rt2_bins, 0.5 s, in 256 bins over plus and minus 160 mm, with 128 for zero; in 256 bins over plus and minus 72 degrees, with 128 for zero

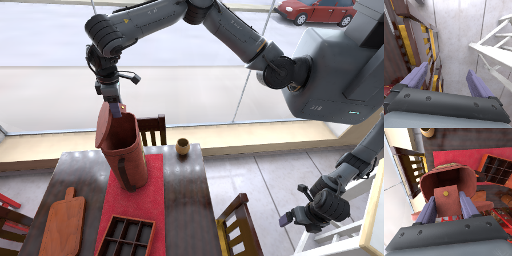R 145 -798 1239, 2 -4 -100, 93 37 0, 55. L 387 -64 982, 0 0 -100, 0 100 0, 94. Base. Camera 617 -487 1700, -68 -3 -74, -11 99 7

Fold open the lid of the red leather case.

0 132 120 134 127 128 128 114 128 128 128 128 128 128 0 128 128 128
